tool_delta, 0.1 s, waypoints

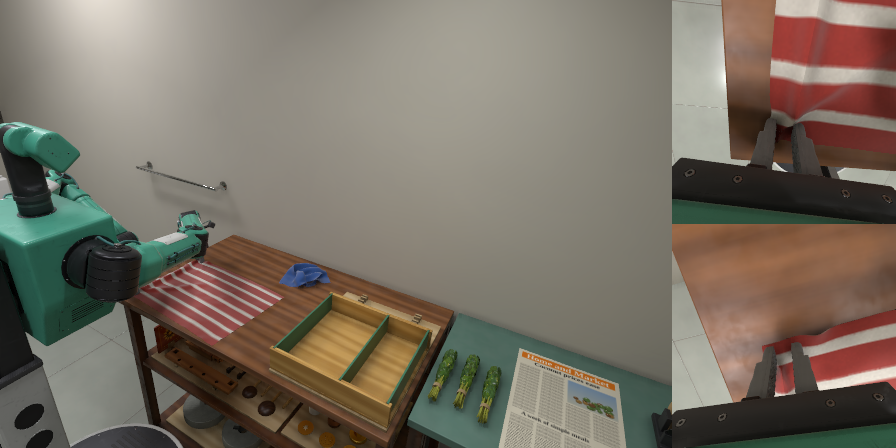R -571 898 1531, 8 99 12, 83 0 -56, 18. L -743 899 1272, 0 100 0, 82 0 -58, 18. Base. Camera 912, 2 41 91, 100 -5 0

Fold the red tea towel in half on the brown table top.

R500504504500500500495 L501504504500500500493 B500500500
